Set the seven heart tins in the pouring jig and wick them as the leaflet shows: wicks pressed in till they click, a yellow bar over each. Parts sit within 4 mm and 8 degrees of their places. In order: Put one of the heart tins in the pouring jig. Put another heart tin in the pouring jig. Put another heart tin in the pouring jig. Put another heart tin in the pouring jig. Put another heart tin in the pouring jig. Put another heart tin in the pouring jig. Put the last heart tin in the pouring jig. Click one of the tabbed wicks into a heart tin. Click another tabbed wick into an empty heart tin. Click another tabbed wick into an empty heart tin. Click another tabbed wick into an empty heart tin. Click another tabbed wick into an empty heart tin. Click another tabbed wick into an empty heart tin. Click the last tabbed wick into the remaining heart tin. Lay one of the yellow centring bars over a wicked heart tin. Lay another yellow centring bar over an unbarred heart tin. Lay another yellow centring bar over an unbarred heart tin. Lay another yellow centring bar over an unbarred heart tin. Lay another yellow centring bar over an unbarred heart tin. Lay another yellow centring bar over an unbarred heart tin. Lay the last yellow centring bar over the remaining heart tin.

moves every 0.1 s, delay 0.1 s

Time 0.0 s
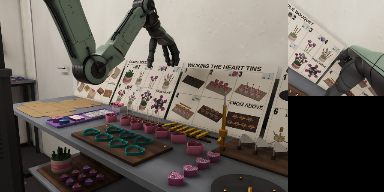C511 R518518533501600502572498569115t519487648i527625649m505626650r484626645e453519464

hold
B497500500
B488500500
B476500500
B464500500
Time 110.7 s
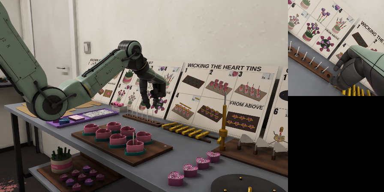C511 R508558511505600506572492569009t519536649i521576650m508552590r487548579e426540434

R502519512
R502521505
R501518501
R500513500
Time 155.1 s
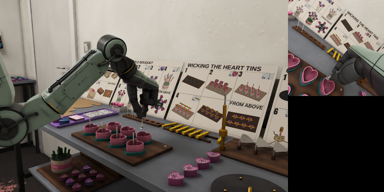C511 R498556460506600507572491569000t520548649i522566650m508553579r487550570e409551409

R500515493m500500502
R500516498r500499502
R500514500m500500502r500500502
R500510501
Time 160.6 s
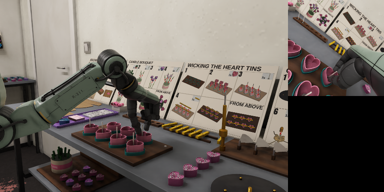C511 R498567455505600506572492569008t520537649i521575650m508553585r487549577e403552406

Rm500500503r500500501
hold
Rm500500502
hold
Rm500499501
R500497500
R499491500
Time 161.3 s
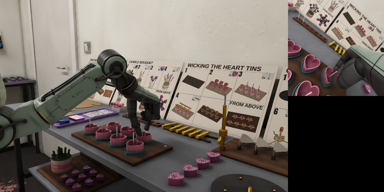C511 R498567455505600506572492569008t520537649i521576650m508553589r487548579e403552406

R499484501
R499478503
R499480512
R497489525
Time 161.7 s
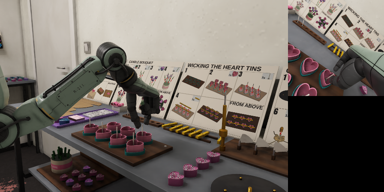C511 R498560455506600507572491569008t520537649i521576650m508552589r487548579e406551407

R496496535
R494498539
R494498540
R493500539
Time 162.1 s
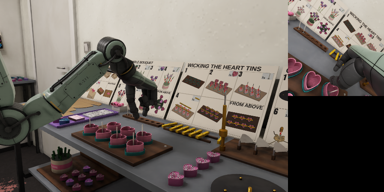C511 R496557469505600506572492569008t520537649i521576650m508552589r487548579e409550412

R494501539
R495501540
R496500540
R496500539
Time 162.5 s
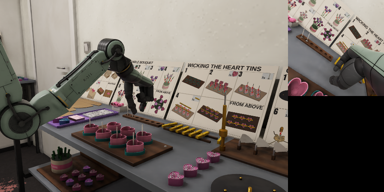C511 R494558487505600506572492569008t520537649i521576650m508552589r487548579e412549418

R495500538
R493500538
R494500537
R496500537
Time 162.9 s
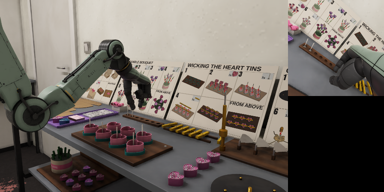C511 R491558504505600506572492569008t520537649i521576650m508552589r487548579e415546427

R496499538
R494500538
R493500539
R493500540
